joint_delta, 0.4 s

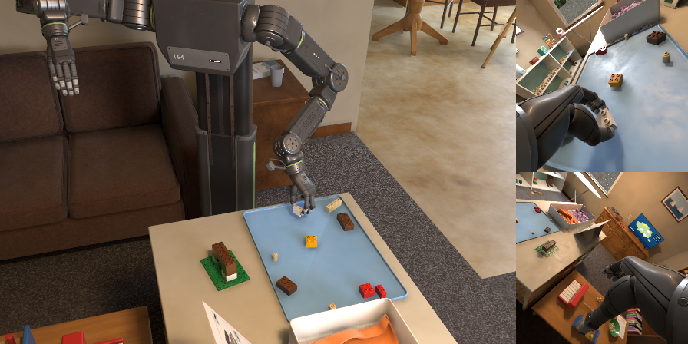R joints 116 75 -98 125 -84 64 -165, 440 -226 480, 0 0 -100, 79 61 0, 81, tips 13 -10 103, 18 89 104, 3 90 105, -11 90 102, -24 88 86. L joints -43 33 -6 118 159 62 -75, 247 357 44, 16 -8 -98, -46 -89 0, 26, tips 13 -21 104, 21 -59 105, 5 -59 105, -8 -34 48, -17 -32 45. Torso joints 890. Base. Camera 1500 554 1054, -80 -21 -57, -26 96 1

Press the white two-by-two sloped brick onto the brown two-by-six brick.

R500499500499501501500500t500500500i500500500m500500500r500500500 L497639467532554423458485t503471489i498516495m500514495r500500500l500500500 B500500500
